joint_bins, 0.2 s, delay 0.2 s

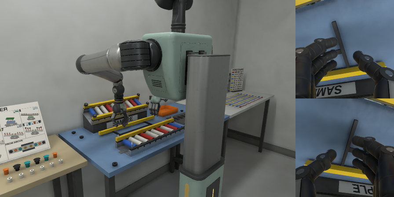R joints 84 54 -107 95 -67 -5 22, 506 -335 102, 0 2 -100, -32 95 2, 26, tips 0 -24 145, 23 20 146, 0 20 146, -23 20 147. L joints 83 10 -107 84 -69 -5 55, 507 4 100, 0 -3 -100, 33 94 -2, 26, tips 0 24 145, 23 -20 147, 0 -20 147, -23 -21 146. Torso joints 891. Base. Camera -538 745 579, 70 -67 -23, -69 -73 0

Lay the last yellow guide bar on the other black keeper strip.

136 129 115 122 139 128 60 51 128 128 128 128 128 128 128 128 128 128 128 128 136 130 115 130 137 130 65 50 128 128 128 128 128 128 128 128 128 128 128 128 128 128 128 128
